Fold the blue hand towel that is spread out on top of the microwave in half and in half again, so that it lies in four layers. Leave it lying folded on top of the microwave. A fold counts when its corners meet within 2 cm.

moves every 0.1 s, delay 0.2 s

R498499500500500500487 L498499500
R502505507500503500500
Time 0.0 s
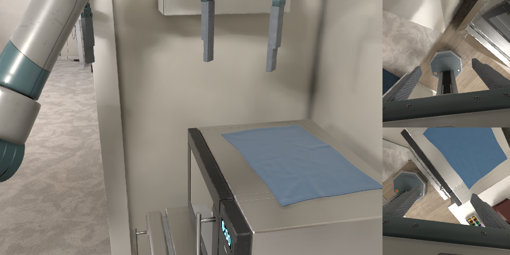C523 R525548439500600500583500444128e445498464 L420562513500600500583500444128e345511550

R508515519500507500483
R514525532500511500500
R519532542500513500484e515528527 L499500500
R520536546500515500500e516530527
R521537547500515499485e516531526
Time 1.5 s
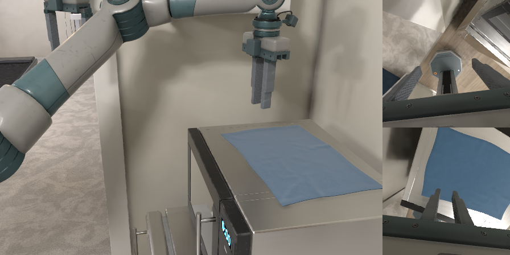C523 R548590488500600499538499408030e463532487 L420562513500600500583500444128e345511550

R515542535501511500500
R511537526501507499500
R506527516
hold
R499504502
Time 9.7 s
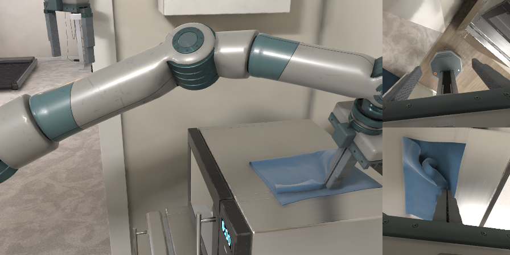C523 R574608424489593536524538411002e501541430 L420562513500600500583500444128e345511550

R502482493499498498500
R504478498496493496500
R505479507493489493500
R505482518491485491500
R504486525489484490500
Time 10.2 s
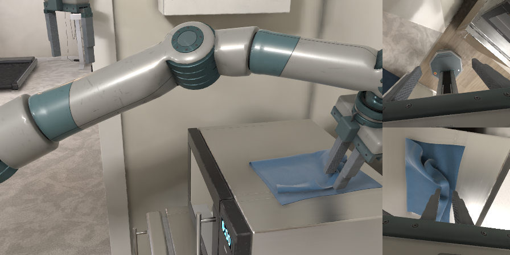C523 R576602424491594532531533411030e501540428 L420562513500600500583500444128e345511550

R504490526489483490500
R505493526489483490500
R506495525489483489500
R507497525489483489500
R506498526489484490500
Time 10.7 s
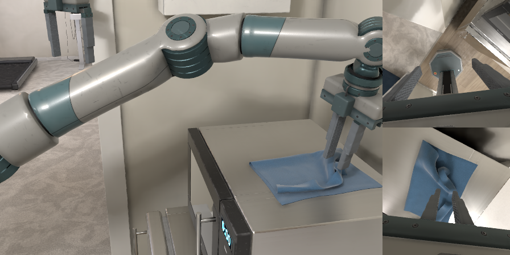C523 R579598433498598518553516417030e496538442 L420562514500600500583500444128e345511550

R506499526489484491500e488504531
R506501524492488492500
R506503521494491494500
R504503513
hold
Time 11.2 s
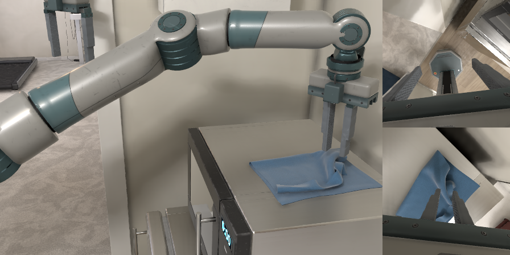C523 R582598444509600504571496429030e492538455 L420562513500600500583500444128e345511550

hold
hold
hold
hold
hold
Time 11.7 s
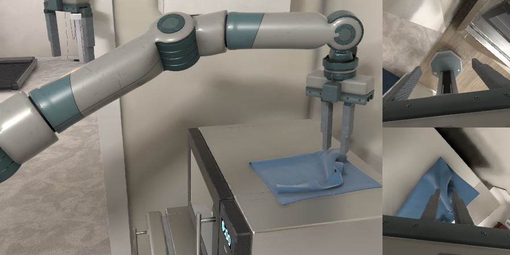C523 R583599446510599502573494431030e491539456 L420562513500600500583500444128e345511550

R502499494501495501500
R506500488503489503500
R509504483503485504500
R508508484504485504500
R505514489
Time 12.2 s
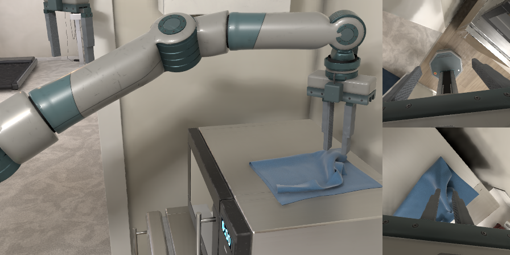C523 R585599445508600504577496437030e495541449 L420562514500600500583500444128e345511550

R501517495502495501500
R498517500
R497515502
R497510501
R498506499
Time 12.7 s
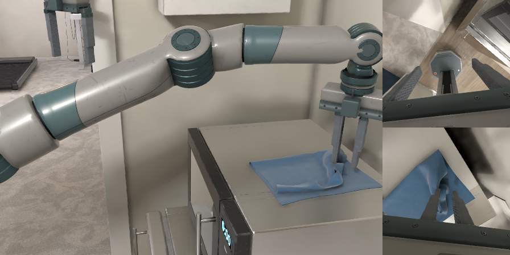C523 R587606441505600508584501446030e499545445 L420562513500600500583500444128e344511550

R498502498
hold
hold
R497498500500500500470
hold
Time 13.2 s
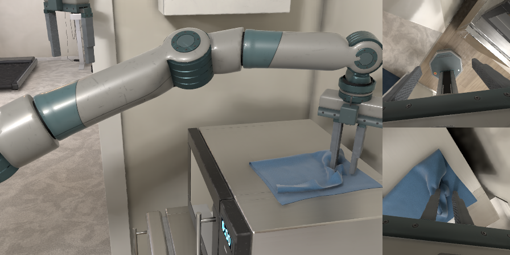C523 R587608441505600508584501446030e499546446 L420562513500600500583500444128e345511550

hold
R498499499
hold
hold
hold
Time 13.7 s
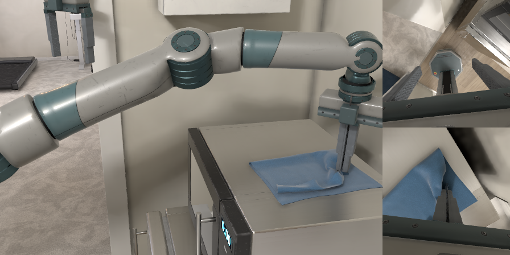C523 R587608441504600508584501446002e499546446 L420562513500600500583500444128e345511550

hold
hold
R497498500
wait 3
R500492498501507498500
R503487495501514497500
R507483492502520495500
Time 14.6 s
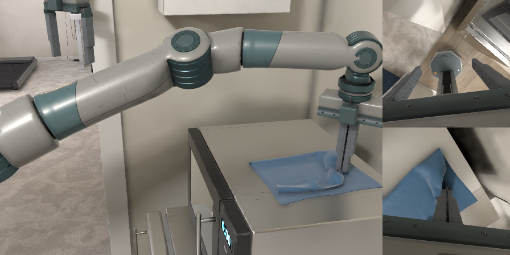C523 R587608441505600508583500445002e499545446 L420562513500600500583500444128e345511550

R511485490503522495500
R514489488503523495500
R517495486503523495500
R517501486503523494500
R516506487503523494500
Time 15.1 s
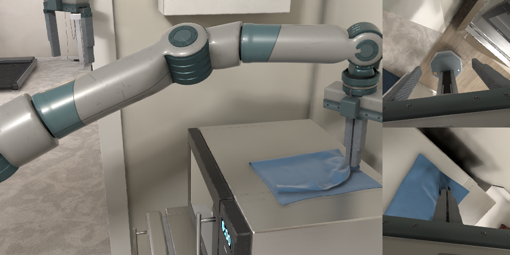C523 R593603436515599508560498420002e499544444 L420562513500600500583500444128e345511550

R513510489503521495500
R509512492502518496500
R505509494501512497500
R501505497
hold
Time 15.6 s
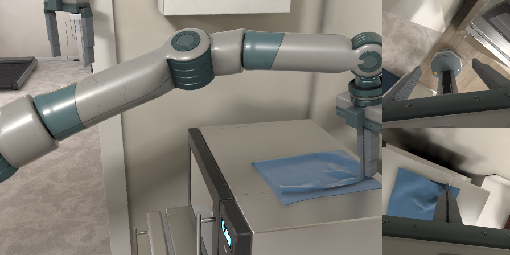C523 R599607433523597507537498407002e499546445 L420562513500600500583500444128e345511550

hold
R498498500
hold
hold
hold
R496499503
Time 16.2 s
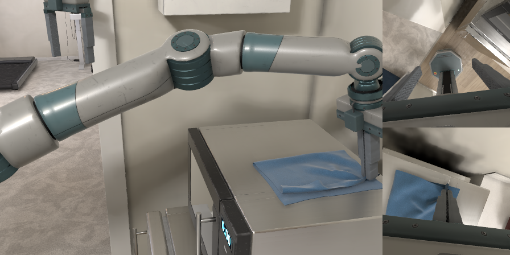C523 R599608433523597506536497407002e499546445 L420562513500600500583500444128e345511550

R494500507
R493500510
R493500510
R495499507
hold
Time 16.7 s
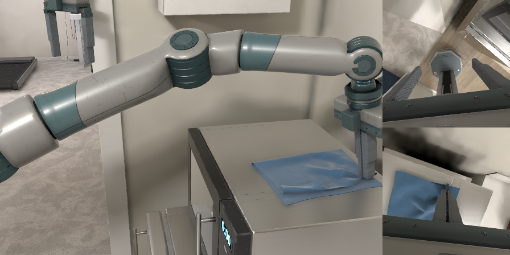C523 R597608436523597506536497407002e498546449 L420562513500600500583500444128e345511550

R498499500
hold
hold
hold
R498498500500500500520
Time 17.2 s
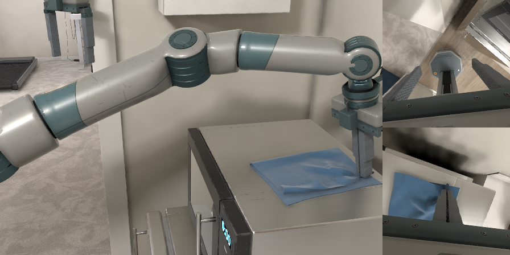C523 R597608436523597506536498407002e498546449 L420562513500600500583500444128e345511550

hold
hold
hold
R497494501500501501500
R497485503500503503500
R495478508500506505540
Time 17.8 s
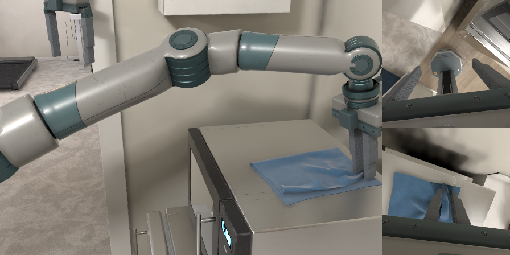C523 R597608436523597506536498407022e498546449 L420562513500600500583500444128e345511550

R494477514499509508540
R491485518499510509540
R491498519499509508540
R491505515499507506527
R493506510
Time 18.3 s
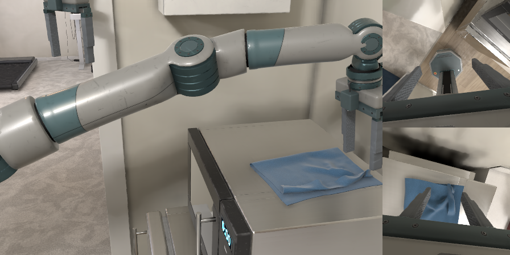C523 R596602443513599503525499403104e502550439 L420562513500600500583500444128e345511550

hold
hold
hold
hold
hold
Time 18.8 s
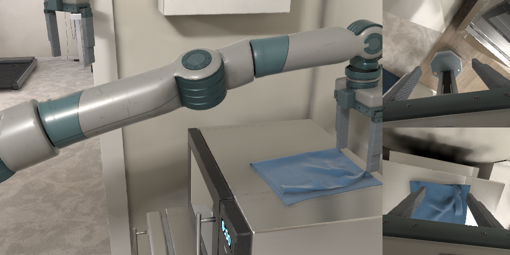C523 R595603445510599502522500403104e504553435 L420562513500600500583500444128e344511550

hold
R496506498501500500500
R496512497502500500500
R496516498
R496515499
R496511500
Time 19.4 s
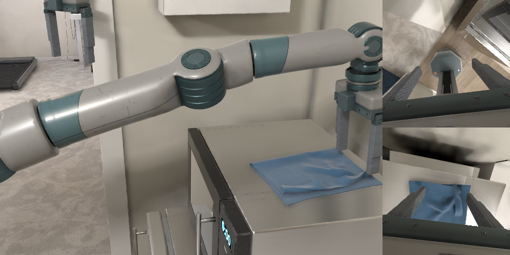C523 R595606444510599503522501403104e503553439 L420562513500600500583500444128e345511550

R496507499500500500500
R497503500
hold
hold
hold
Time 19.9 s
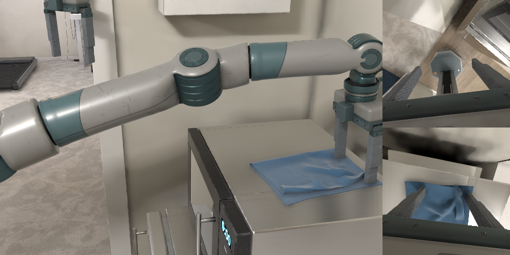C523 R595610444510599504522501403104e503554441 L420562513500600500583500444128e345511550

hold
R497500499
R497502499
R497505499499500500500
R497506500
R497506501500500500507
R497505502
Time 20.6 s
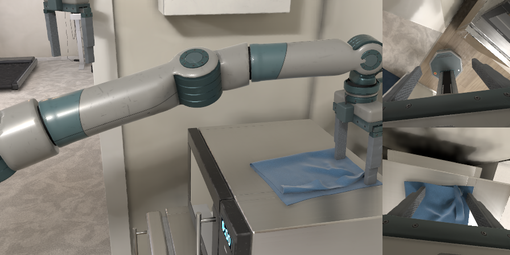C523 R595611444510599503523500403104e503555442 L420562513500600500583500444128e345511550

R497504503500500500508
R497504504
R498504503
R498504502
hold
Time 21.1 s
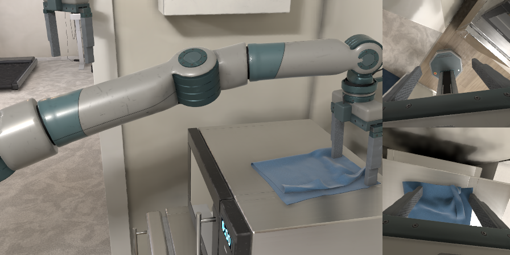C523 R594611445510599503523500403118e503554443 L420562513500600500583500444128e345511550

hold
R498504501501500500504
R498506502
R497506504501501500506
R497505504
R498505504
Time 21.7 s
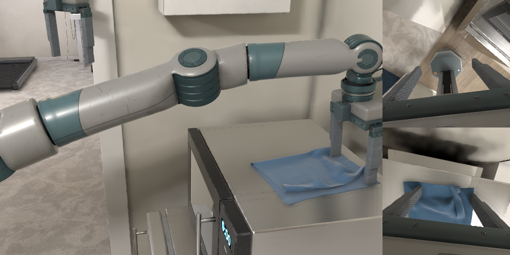C523 R594611446510599503523500403126e503554443 L419562513500600500583500444128e345511550

R498505503501500501500
hold
hold
hold
hold
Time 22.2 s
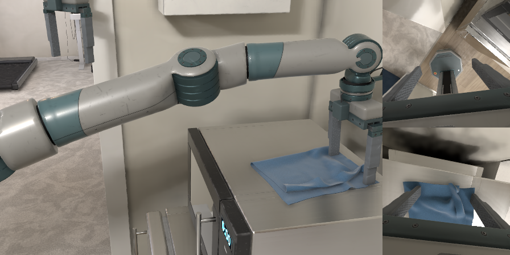C523 R594611447510599503522500402126e503555443 L420562513500600500583500444128e345511550

R498496500
R498488501501500500490
R499482501500499499490
R497478501498497498460
R496478503497496498460
R495481506496495498460
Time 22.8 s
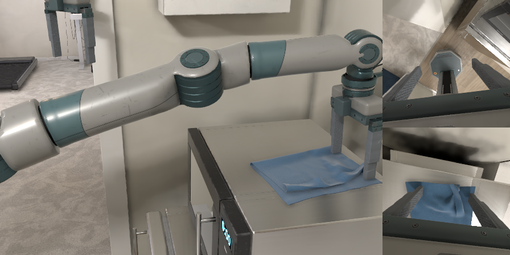C523 R595607447510599502523500403099e503553441 L420562513500600500583500444128e345511550

R496488508496495499460e507510479
R496495510496496499460e506511488
R497504508497496499475e501507504
R496510506497496499500e493501524
R495509504e492500525
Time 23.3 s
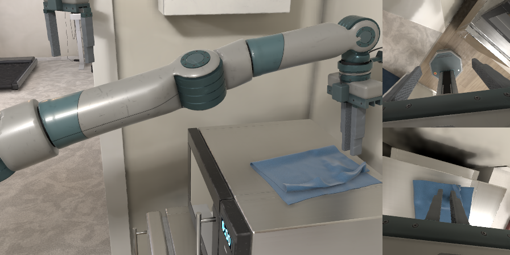C523 R595602451512599497529494405011e504555437 L420562513500600500583500444128e345511550

hold
hold
hold
hold
hold
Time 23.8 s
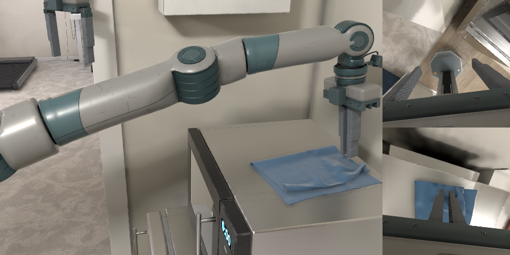C523 R594605452513599496532492405011e502554444 L420562513500600500583500444128e345511550

hold
hold
R494499500
hold
hold
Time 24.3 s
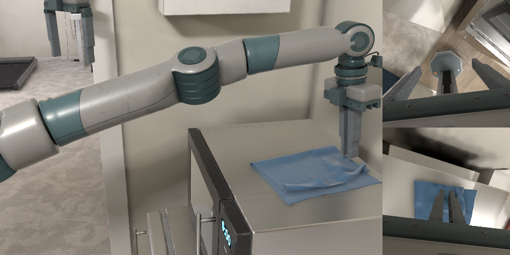C523 R594605452513599496532492405011e502554444 L420562513500600500583500444128e345511550

hold
hold
R497503498497501499500
R498507497494501498500
R498511497
R497511499
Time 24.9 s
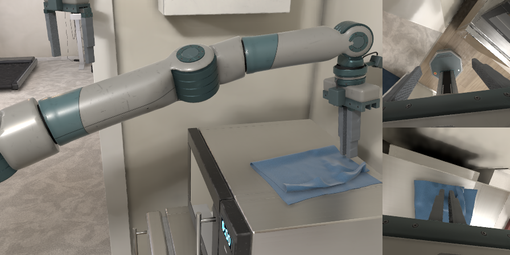C523 R594605452513599494531491405011e501554447 L420562513500600500583500444128e345511550

R497509499499500499500
hold
R497502499
hold
hold
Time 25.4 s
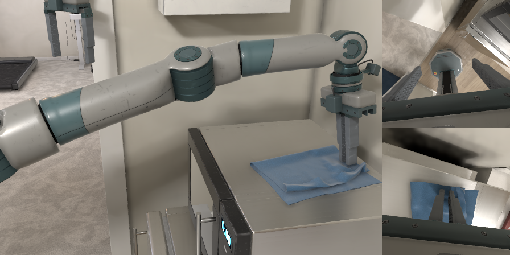C523 R594610451515598490531486406011e500555452 L420562513500600500583500444128e345511550

hold
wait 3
R498498498
hold
hold
R497499499
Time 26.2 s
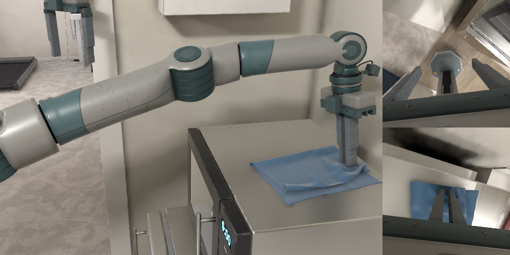C523 R594610451515598490531486406011e500555452 L420562513500600500583500444128e345511550

hold
hold
hold
R496501500
R497503500500499500516
R498504497501499501500
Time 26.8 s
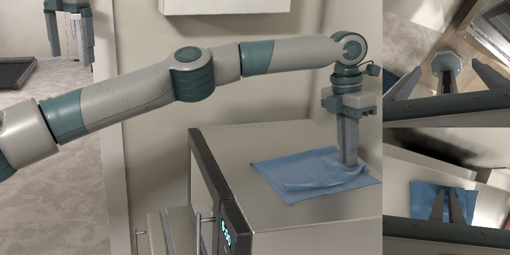C523 R594610451515598490531486406011e500555452 L420562513500600500583500444128e345511550

R500505493502499501518
R501504489503500502500
R502504488504500502516
R503503486504500502500
R503502486503500501516
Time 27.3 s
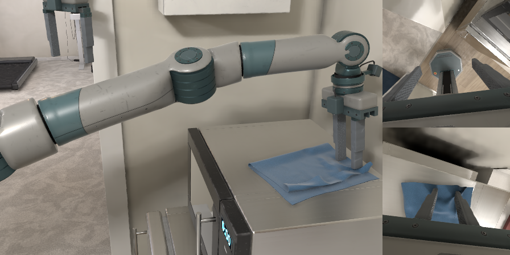C523 R595610450513599493532489406056e502556446 L419562513500600500583500444128e345511550

R503501486502500500500
R502501487501500500516
R501501487501500500500
R501501488
hold
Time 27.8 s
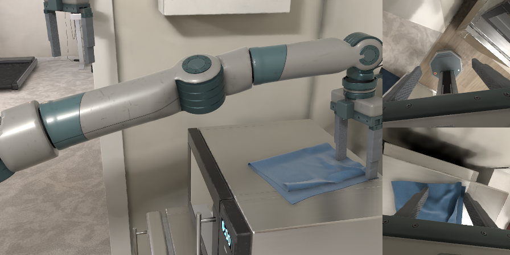C523 R597610444511599499532495405091e506558435 L420562513500600500583500444128e345511550

hold
R497500497
hold
hold
hold
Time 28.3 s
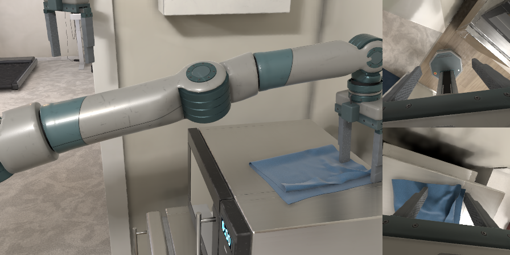C523 R597610442511599499532496405091e507559431 L420562513500600500583500444128e345511550

R492486497
R488473496500498500503
R481468495500496501500
R475474494500493501500
R472482493499492502500
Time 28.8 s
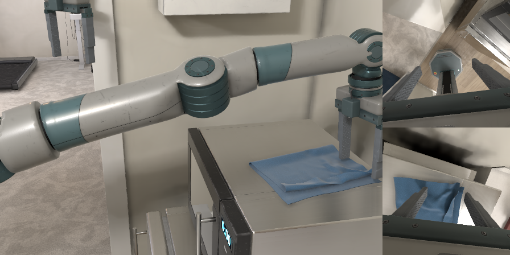C523 R596604441511599500534496406094e504553436 L420562513500600500583500444128e345511550

R472487493499491502500
R468489491499490503506
R458491487499486504500
R447494484499483505507
R440499483498481506500
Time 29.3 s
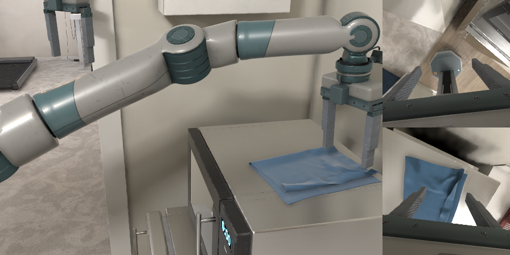C523 R582598438507600501549498413107e495542452 L420562513500600500583500444128e345511550

R440508484499482506500
R444519485499485505500e476488529
R456528488499489504500
R472533491
R485528495
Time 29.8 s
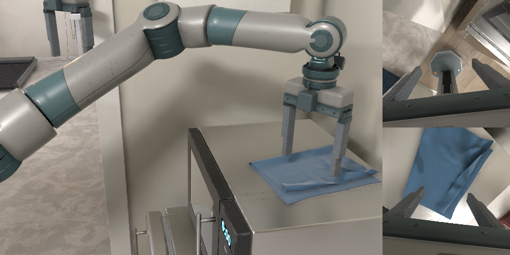C523 R561603432501600501566500425107e483533466 L420562513500600500583500444128e345511550

R494517498
hold
hold
hold
hold
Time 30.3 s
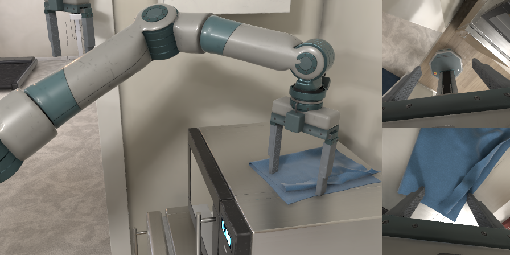C523 R558611431499600500568501427107e482536469 L420562513500600500583500444128e345511550

hold
hold
R500499500
R500499500
hold
hold
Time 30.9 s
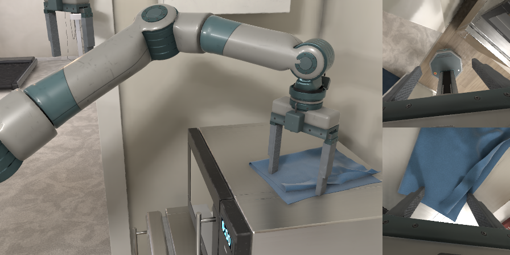C523 R558611431499600500568501427107e483536469 L420562513500600500583500444128e345511550

hold
R499500500
R499503500
R498505500501500499500
R498507500
R498507500501500500506
R497505501
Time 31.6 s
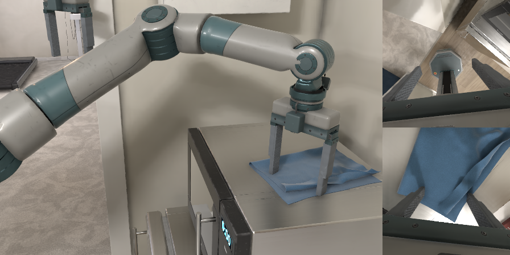C523 R558611431500600501568500427107e483536469 L419562513500600500583500444128e345511550

R496505503500500501506
R495504504
hold
hold
hold
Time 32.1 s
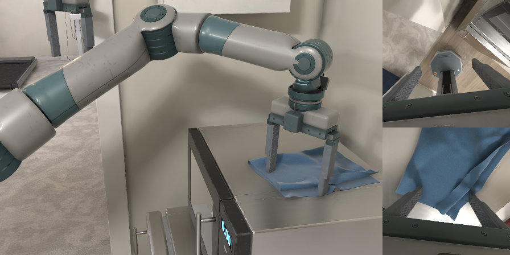C523 R558611432500600500568500427118e482536470 L420562513500600500583500444128e345511550

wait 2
R497503501501500501500
hold
R498502501502500502500
R498501500
R498501500
R498500500502500502500
R498493501501502501500
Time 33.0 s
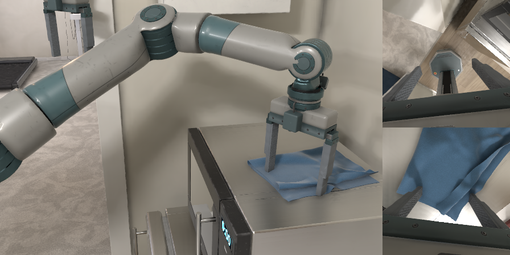C523 R557611432499600501568501427119e482536469 L420562513500600500583500444128e345511550

R499486502501505501469
R501480503499510499500
R502478505497514498460
R504480508496517498461
R506484511496518498460
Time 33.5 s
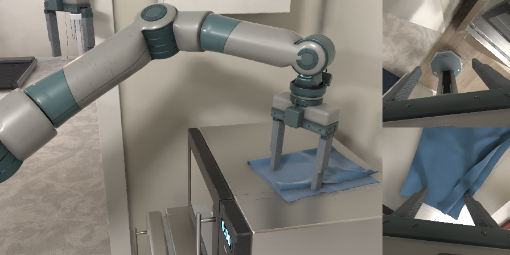C523 R558606433499600500561501421070e482535469 L420562513500600500583500444128e345511550

R509490513496518498462
R510497514496518497500
R509505512496517497500
R506510509496515497500
R502509505498510498500
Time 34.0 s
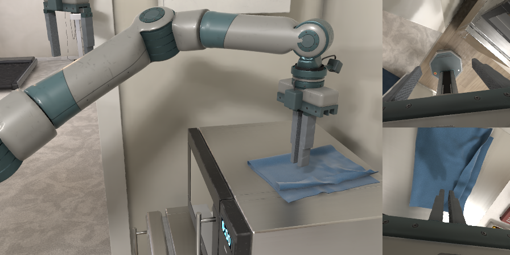C523 R562602438502600495540495409011e481540473 L420562513500600500583500444128e345511550

R500505502499505499500
R498501500500502500500
R498499499
hold
hold
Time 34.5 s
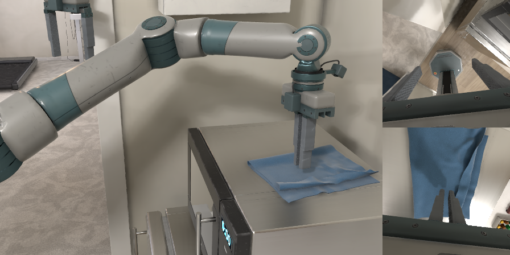C523 R563605440502600492530491405011e482543475 L420562513500600500583500444128e345511550

hold
hold
R498498500
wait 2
R500502499497500499500
R503507498495500498500
R503511498495500498500
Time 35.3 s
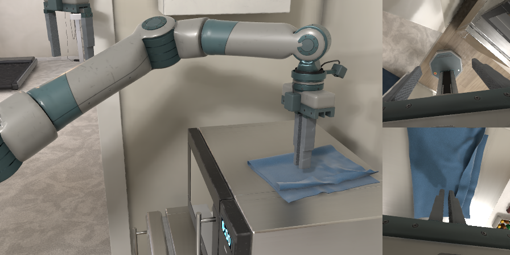C523 R563605440502600491529491405011e482543475 L420562513500600500583500444128e345511550

R501511498
R499508499
R498504499
hold
hold
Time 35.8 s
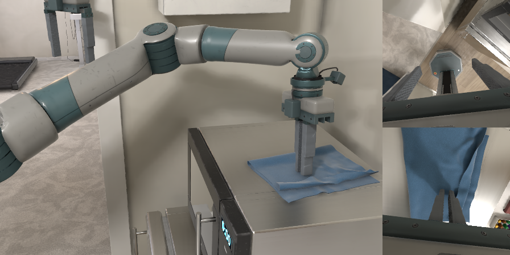C523 R565610439504599487529486405011e482547477 L420562513500600500583500444128e345511550

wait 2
R499502500
R499505499500500500517
R500506495501500500500
R501506491503500500532
R503506488504500501500
